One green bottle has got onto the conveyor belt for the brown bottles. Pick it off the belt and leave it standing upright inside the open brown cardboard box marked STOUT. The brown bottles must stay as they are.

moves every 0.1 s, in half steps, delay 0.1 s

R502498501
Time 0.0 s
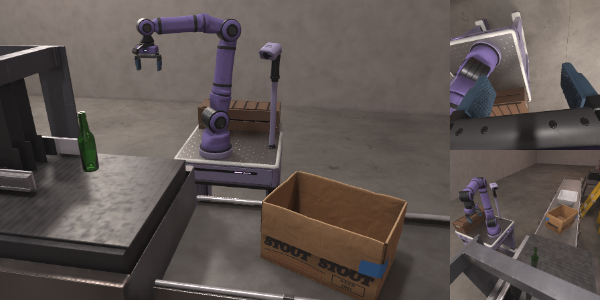C524 R407597707501600500402501518094e504555745

R500500490496502501500
R495502470489504505500
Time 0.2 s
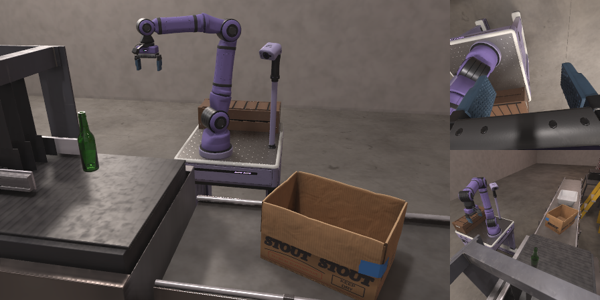C524 R407597706500600499402500519094e504555745

R490506449483504506500
R486508431479504507500
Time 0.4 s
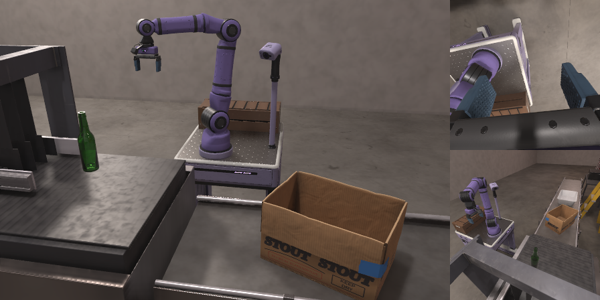C524 R406598701498600493402499520094e503554744

R481510414475506508500
R478512400473508509500
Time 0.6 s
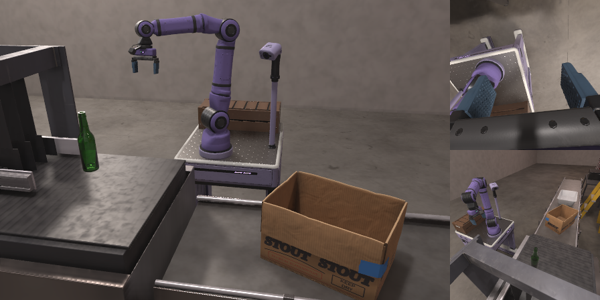C524 R404599692495599485403498523094e501554743

R476512393471508509500
R478512390470508511500
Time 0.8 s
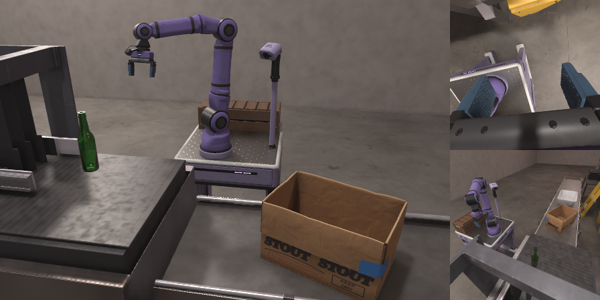C524 R401601680491596475403498526094e497553741

R478510390468510512500
R478510392468510512500
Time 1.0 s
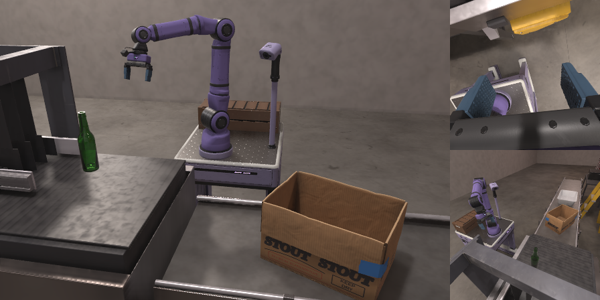C524 R397603665485591462405496531094e494553740

R476510393466508512500
R476510393466508512500
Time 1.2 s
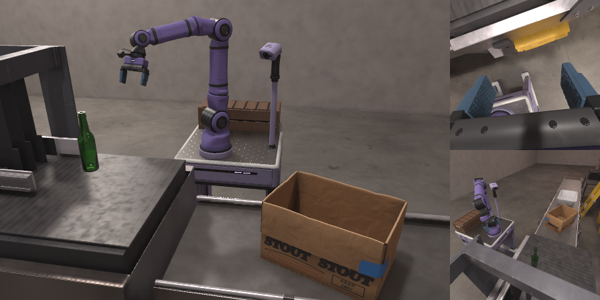C524 R395604656481587455406496533094e491553737

R476508393467510510500
R476508393467508510500
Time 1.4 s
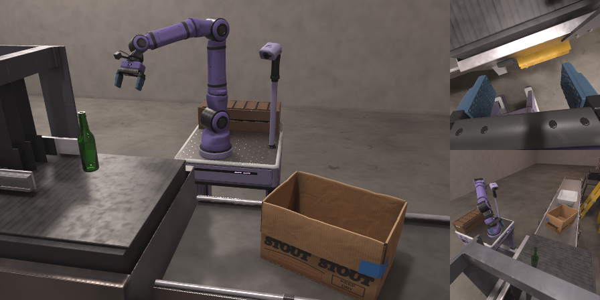C524 R392605644476580446407497537094e487553734

R477508395470508511500
R479508394470508511500
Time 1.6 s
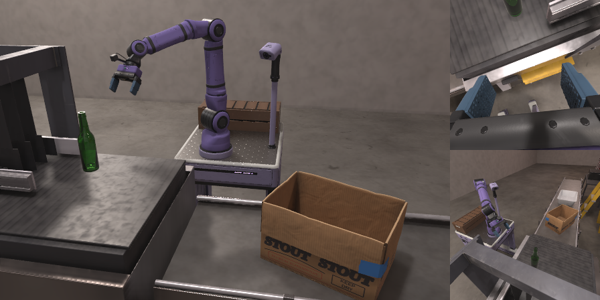C524 R389606629470571437409498541094e482553730

R479508394472508511500
R478508398475508508500
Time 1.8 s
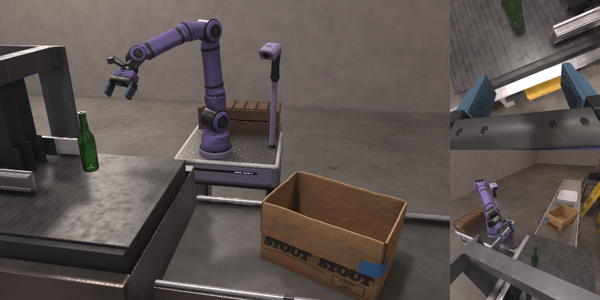C524 R387607620466565432410498543094e477553725

R480508408479506507500
R483506422481504507500
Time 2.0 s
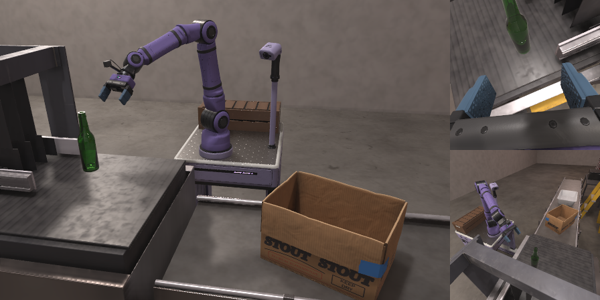C524 R384609610463559428411500545094e472554720

R487502439487502505500
R494502456
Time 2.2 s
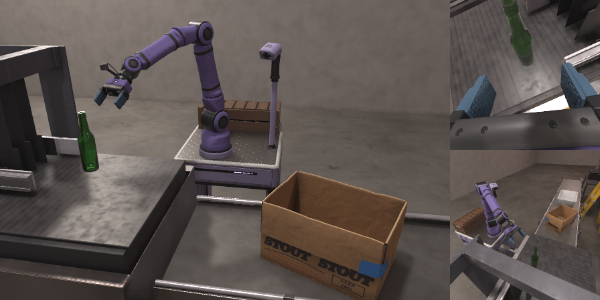C524 R382610602462555426411500546094e468555715

R498500476
hold
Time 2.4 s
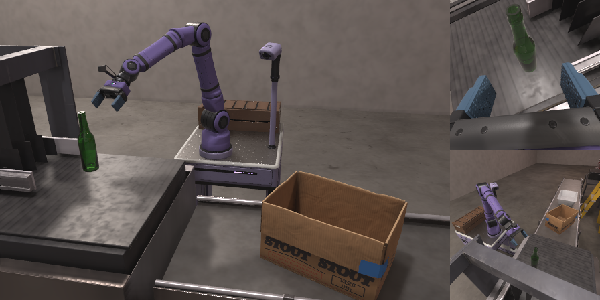C524 R382610599461554426411500546094e467556713

R500496502
hold
hold
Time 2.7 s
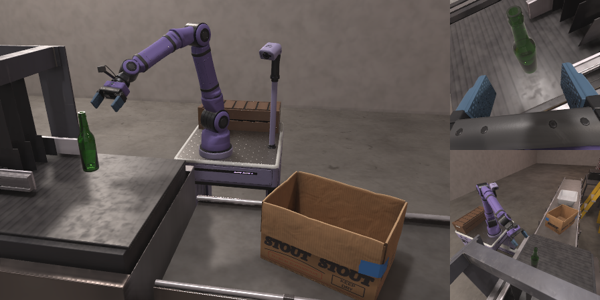C524 R382610599461554425411500546094e467556713

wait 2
R503494505
hold
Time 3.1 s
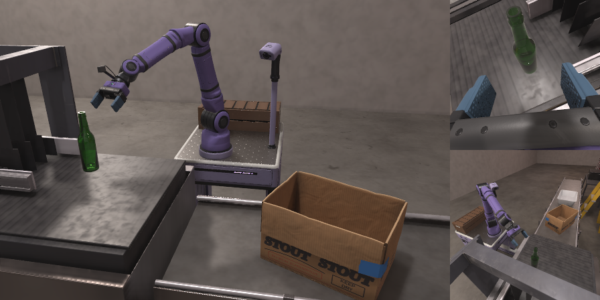C524 R382610599461554425411500546094e467556713

hold
hold
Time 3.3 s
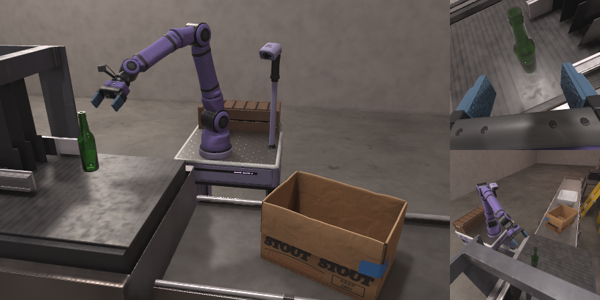C524 R382610599461554425411500546094e467556713

hold
R495500487500500500494
R486502468500500500488
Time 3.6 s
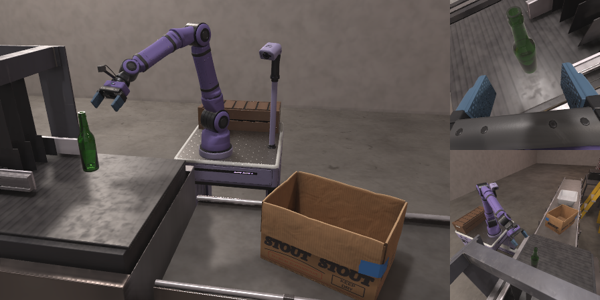C524 R382610599461554425411500546092e466556712

R477506448e462516460
R470506435498500500494
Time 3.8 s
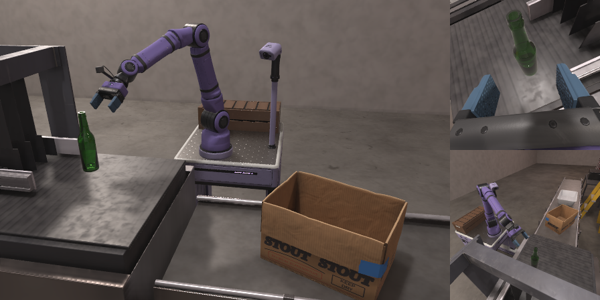C524 R379611592461555426411500546082e462558708

R462510427
R462512421500500500494
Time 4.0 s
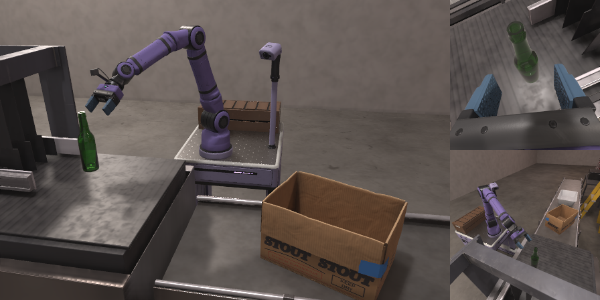C524 R374612584461554425411500546076e457561701

R465510430
R472508443498502500494
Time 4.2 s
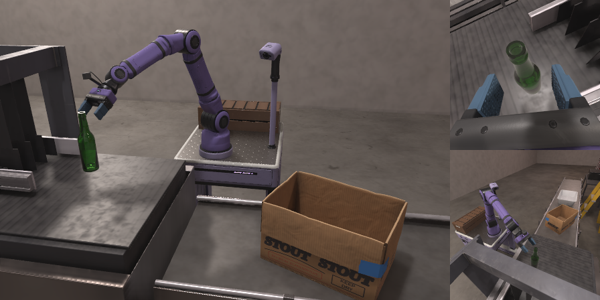C524 R370614576462555426411500546070e453565693

R480506460
R488504474
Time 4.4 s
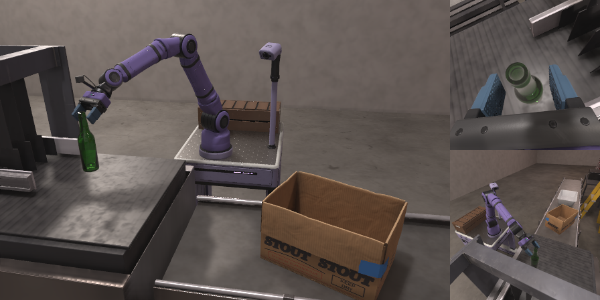C524 R368614572461554426412500547064e450567689

R495498489
R500498498
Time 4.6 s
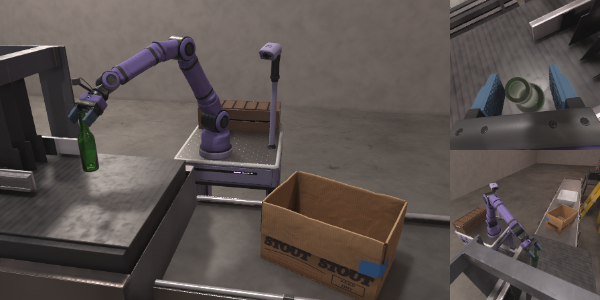C524 R367615569461554426412500547064e449568687

hold
hold
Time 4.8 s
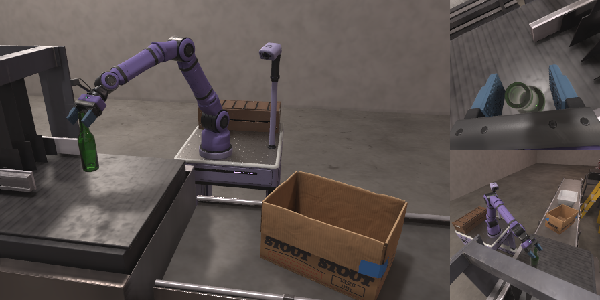C524 R366615569461554426412500547064e449568687

R502496501500500502460
R502496501500500502460
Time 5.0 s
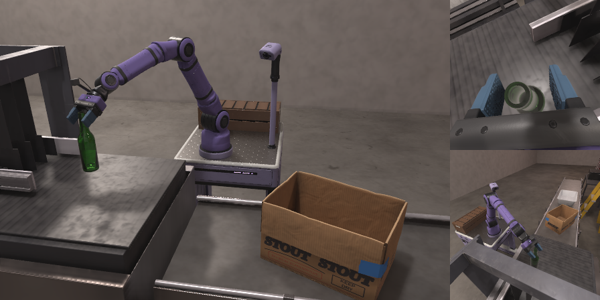C524 R366615569460554426412500547063e450568687

R502498501500500500460
R503498503500500500460
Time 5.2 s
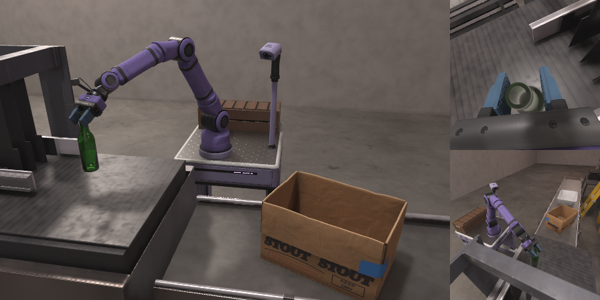C524 R366615569460554426412500547028e450568687

hold
hold
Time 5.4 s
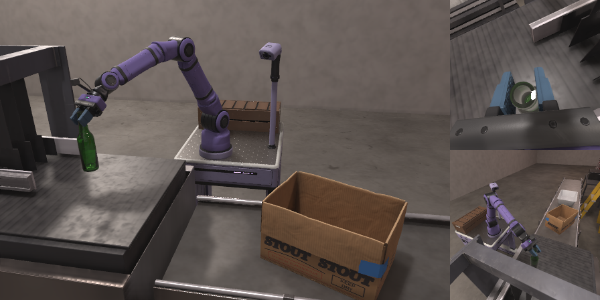C524 R367615569460554426412500547028e450568687

R500496502
R500486502
R503470503
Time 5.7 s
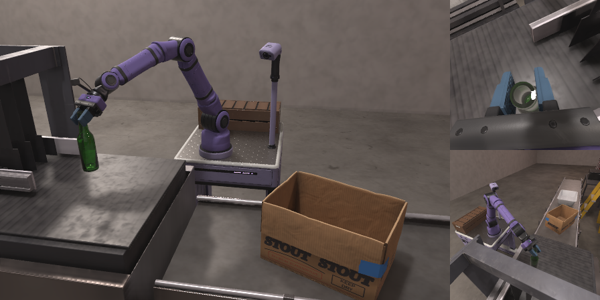C524 R366614569460554426412500547028e450568687

R505450503
R505438503
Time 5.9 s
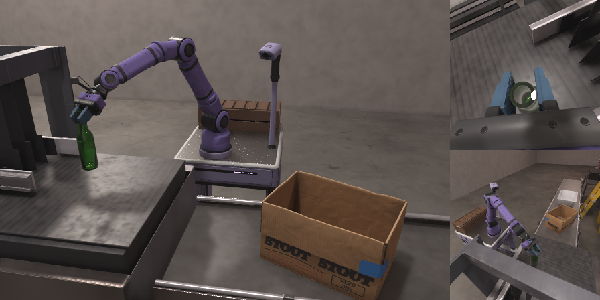C524 R366611569460554426412500547028e451568687

R503444503
R503456503
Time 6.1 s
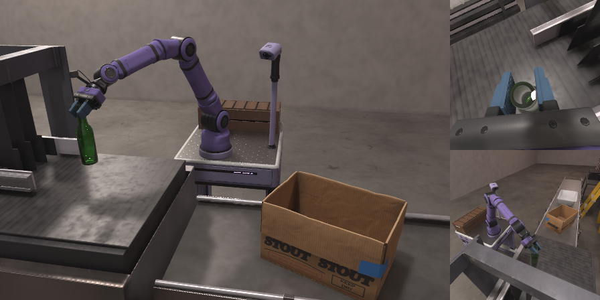C524 R367603569460554426412500547028e452567687

R502474501
hold
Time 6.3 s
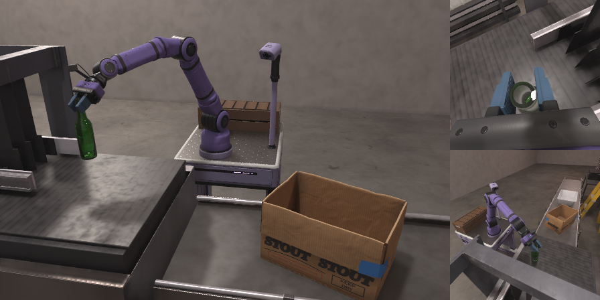C524 R367601569460554426412500547028e452567687

hold
hold
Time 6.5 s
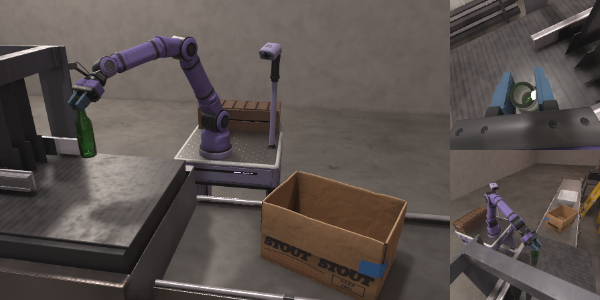C524 R367601569460554426412500547028e452567687

R520496497500494500500
R543496492500486500500
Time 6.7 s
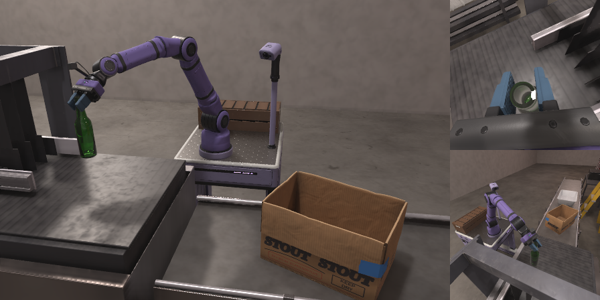C524 R369601568463554425410500544028e452567687

R565496488500484500500
R583496484500482500500
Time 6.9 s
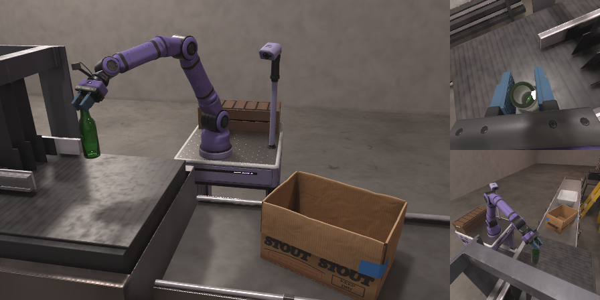C524 R377601566468554422408500538028e453566689

R606496479500480500500
R621496475500478500500
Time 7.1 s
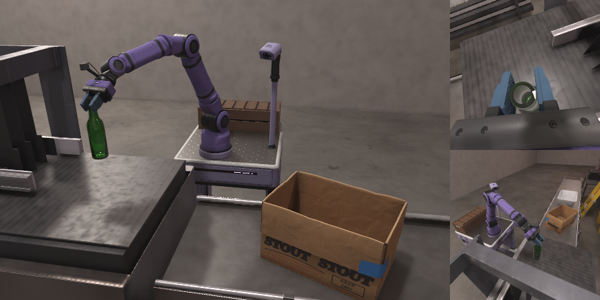C524 R385601564472554421406500533028e456564691

R631494472500476500500
R633498472500476500500
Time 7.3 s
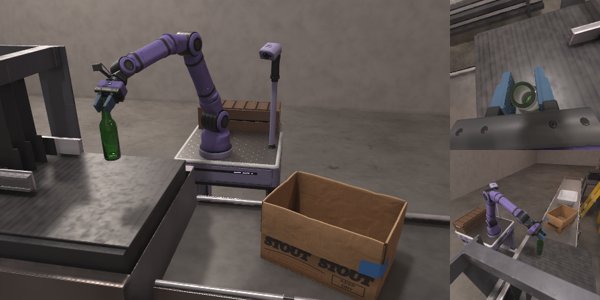C524 R403601560481554418403500522028e460563693

R638498473500474500500
R636496473500474500500
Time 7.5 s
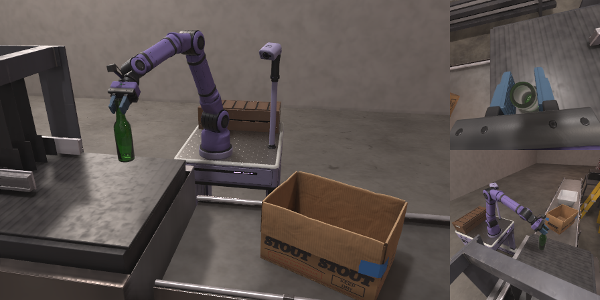C524 R414601557487554417401500515028e463562694

R635494472500472500500
R637496471500470498500
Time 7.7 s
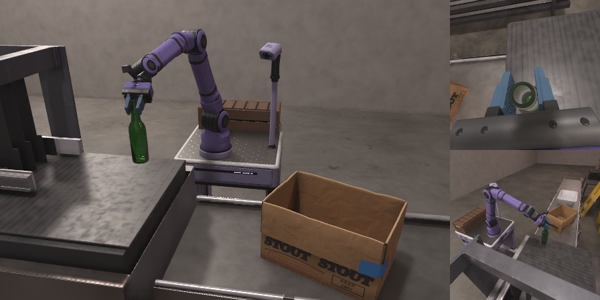C524 R428601554496554416400500505028e465561694

R636498473500470500500
R638498473500470500500
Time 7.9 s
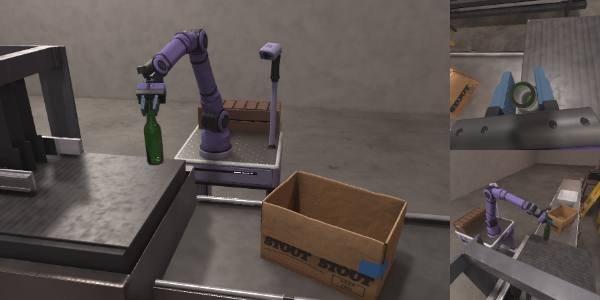C524 R447601550508554416400500491028e466561693

R638496473500472500500
R634496474500472500500
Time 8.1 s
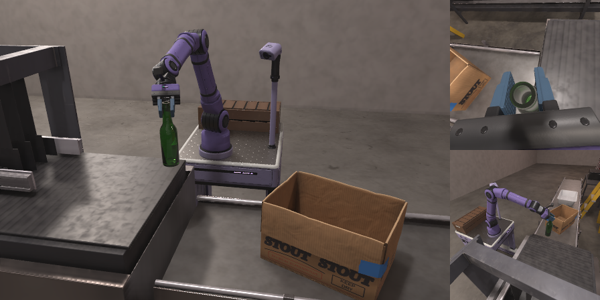C524 R458601547514554417401500483028e468562691

R634496476500472500500
R632498474500472500500
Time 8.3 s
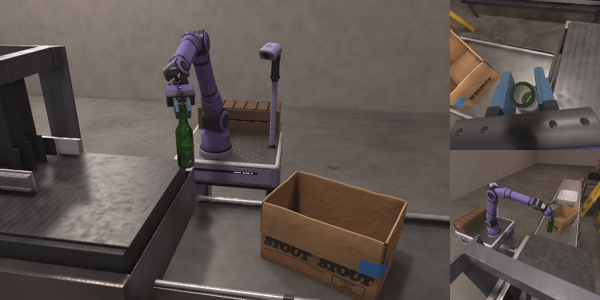C524 R476601543525554420405500470028e469563688

R634496476500472500500
R634496476500474500500
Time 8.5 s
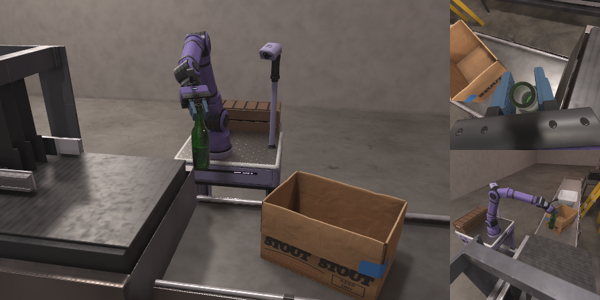C524 R487601541531554422407500463028e471565684

R634496476500474498500
R634498474500476498500
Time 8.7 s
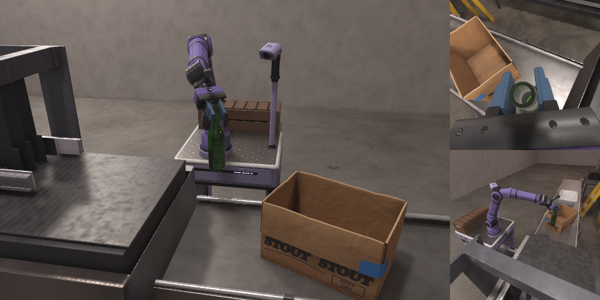C524 R502601538539554426411500454028e473567679

R632496474498478500500
R634496476498478500500
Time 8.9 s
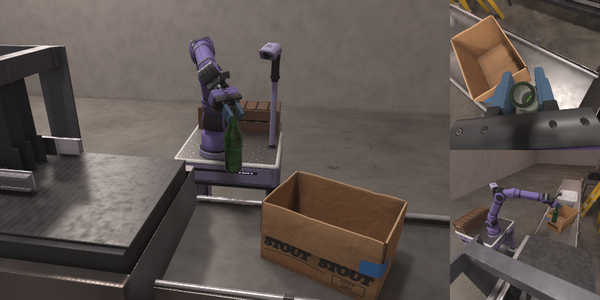C524 R516601534545554429416500447028e477570673

R630496475500480500500
R630498475500484500500
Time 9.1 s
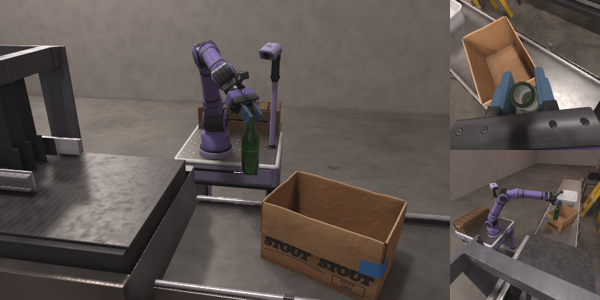C524 R534601530551555434421500439028e481574666

R630498475500488498500
R632498474500490498500
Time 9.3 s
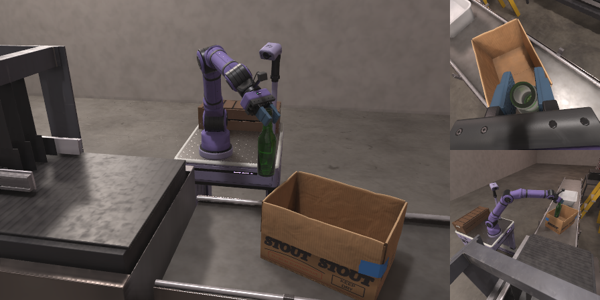C524 R545601528554554435423500436028e488578660

R627504471
R629512471
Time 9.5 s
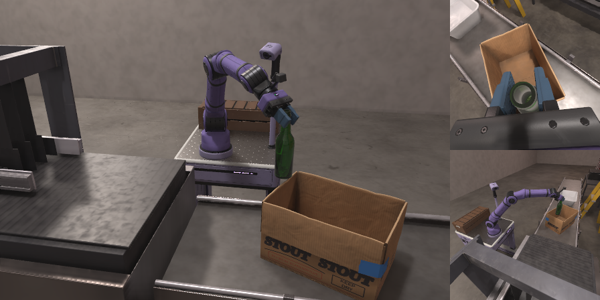C524 R559601524555554437425500434028e496584654

R624528468
R611546465
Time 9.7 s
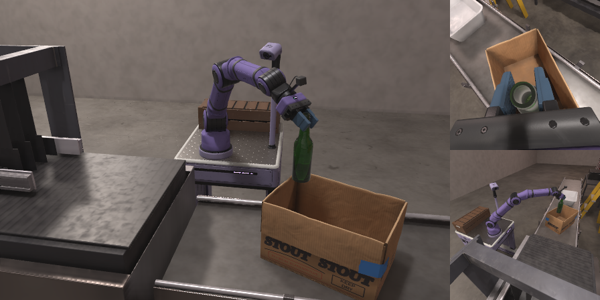C524 R573604521555554437425500434028e506592648

R590574462
R567596463
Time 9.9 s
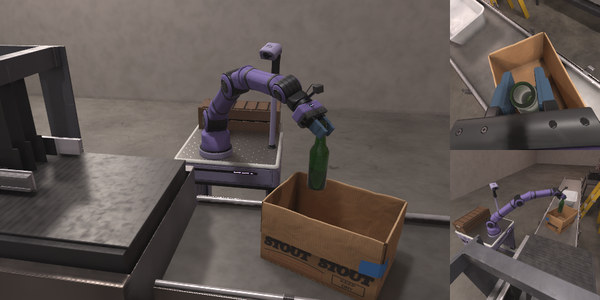C524 R583613516555554437425500434028e515602642

R542610467
R526620473
